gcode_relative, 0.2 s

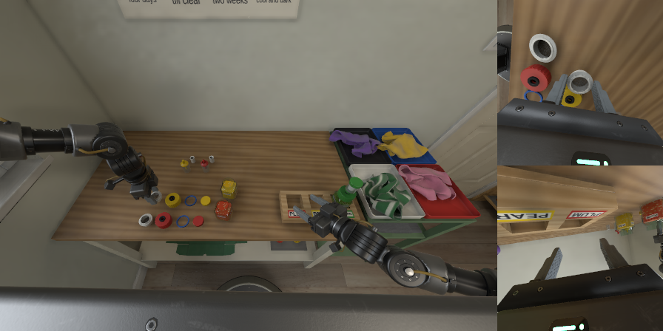R 416 -193 97, 74 51 -44, -56 83 0, 72. L 463 375 54, -1 0 -100, 97 23 -1, 47. Base. Camera 125 2 679, 62 1 -79, 2 -100 0

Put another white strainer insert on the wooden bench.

T1 G91 G1 X-16.0 Y-47.5 Z-0.1 A0.3 B0.3 C-9.3 S71.6
T2 G91 G1 X-1.2 Y4.6 Z-15.3 A0.0 B0.0 C0.0 S42.2
